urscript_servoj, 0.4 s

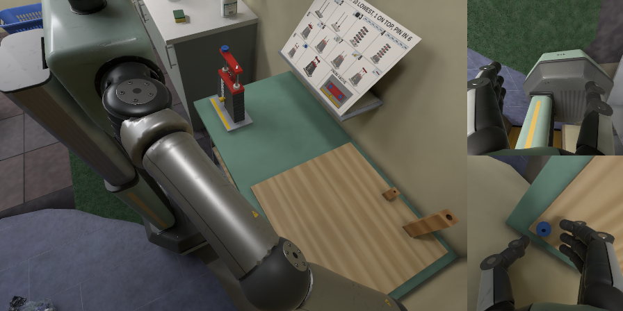R joints 80 78 -124 51 -48 23 27, 349 -774 894, 6 -4 -100, 68 73 1, 47, tips 0 -33 145, 23 31 146, 0 31 147, -23 30 146. L joints 0 27 -106 29 -1 7 -90, -21 363 471, -17 -12 -98, 96 -25 -13, 126, tips 0 76 145, 23 -74 147, 0 -74 147, -23 -74 147. Torso joints 858. Base. Camera 95 -561 1701, 23 45 -86, 91 -42 2
servoj([1.3905, 1.3529, -2.1639, 0.8884, -0.8380, 0.3936, 0.4731]) # right
rq_move(161) # right
set_thumb([0.000, -0.033, 0.145]) # right
set_index([0.023, 0.031, 0.146]) # right
set_middle([0.000, 0.031, 0.147]) # right
set_ring([-0.023, 0.030, 0.146]) # right
servoj([0.0026, 0.4765, -1.8521, 0.5097, -0.0131, 0.1141, -1.5724]) # left
rq_move(0) # left
set_thumb([0.000, 0.076, 0.145]) # left
set_index([0.023, -0.074, 0.147]) # left
set_middle([0.000, -0.074, 0.147]) # left
set_ring([-0.023, -0.074, 0.147]) # left
set_torso([0.858])
set_base([0.000, 0.000, 0.0000])

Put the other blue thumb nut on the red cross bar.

servoj([1.3293, 1.3115, -2.1623, 0.8343, -0.7952, 0.4307, 0.5120]) # right
rq_move(162) # right
set_index([0.023, 0.030, 0.146]) # right
set_middle([0.000, 0.032, 0.146]) # right
set_ring([-0.023, 0.031, 0.147]) # right
servoj([0.0029, 0.4772, -1.8521, 0.5112, -0.0133, 0.1133, -1.5724]) # left
set_base([0.000, 0.000, -0.0001])
